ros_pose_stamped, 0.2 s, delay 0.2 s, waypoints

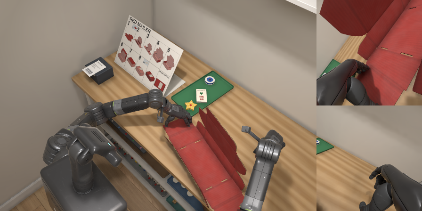R 697 -269 1014, 13 23 -97, 99 3 14, 44, tips 15 7 120, 15 89 124, 6 44 74, -10 40 66, -21 40 60. L 610 122 815, 3 -2 -100, -77 63 -3, 96, tips 16 11 122, 21 -102 125, 4 -105 125, -13 -105 121, -27 -102 104. Base. Camera -24 -469 2045, 41 48 -78, 75 -66 -1
right_pose: {position: {x: 0.6969, y: -0.2691, z: 1.0137}, orientation: {x: -0.684, y: -0.717, z: -0.128, w: 0.032}}
right_gripper: {position: 0.0439}
right_thumb: {thumb_x: 0.0154, thumb_y: 0.0073, thumb_z: 0.1199}
right_index: {index_x: 0.0152, index_y: 0.0885, index_z: 0.1245}
right_middle: {middle_x: 0.0058, middle_y: 0.0438, middle_z: 0.0741}
right_ring: {ring_x: -0.0099, ring_y: 0.0403, ring_z: 0.0660}
right_little: {little_x: -0.0214, little_y: 0.0395, little_z: 0.0600}
left_pose: {position: {x: 0.6098, y: 0.1220, z: 0.8151}, orientation: {x: -0.428, y: 0.904, z: -0.013, w: 0.009}}
left_gripper: {position: 0.0960}
left_thumb: {thumb_x: 0.0156, thumb_y: 0.0111, thumb_z: 0.1223}
left_index: {index_x: 0.0206, index_y: -0.1024, index_z: 0.1253}
left_middle: {middle_x: 0.0039, middle_y: -0.1045, middle_z: 0.1251}
left_ring: {ring_x: -0.0126, ring_y: -0.1051, ring_z: 0.1214}
left_little: {little_x: -0.0274, little_y: -0.1019, little_z: 0.1036}
base: {forward: 0.0000, left: 0.0000, turn_left: 0.000}

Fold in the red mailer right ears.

right_pose: {position: {x: 0.6639, y: -0.3425, z: 1.0043}, orientation: {x: -0.700, y: -0.691, z: -0.163, w: 0.075}}
right_gripper: {position: 0.0353}
right_thumb: {thumb_x: 0.0165, thumb_y: 0.0084, thumb_z: 0.1170}
right_index: {index_x: 0.0151, index_y: 0.0855, index_z: 0.1181}
right_middle: {middle_x: 0.0058, middle_y: 0.0438, middle_z: 0.0739}
right_ring: {ring_x: -0.0099, ring_y: 0.0402, ring_z: 0.0665}
right_little: {little_x: -0.0211, little_y: 0.0395, little_z: 0.0598}
left_pose: {position: {x: 0.6081, y: 0.1223, z: 0.8031}, orientation: {x: -0.431, y: 0.903, z: -0.007, w: 0.004}}
left_gripper: {position: 0.0846}
left_thumb: {thumb_x: 0.0179, thumb_y: 0.0066, thumb_z: 0.1229}
left_index: {index_x: 0.0207, index_y: -0.1041, index_z: 0.1246}
left_middle: {middle_x: 0.0032, middle_y: -0.1044, middle_z: 0.1254}
left_ring: {ring_x: -0.0126, ring_y: -0.1050, ring_z: 0.1217}
left_little: {little_x: -0.0278, little_y: -0.1035, little_z: 0.1026}
base: {forward: 0.0000, left: 0.0001, turn_left: 0.000}
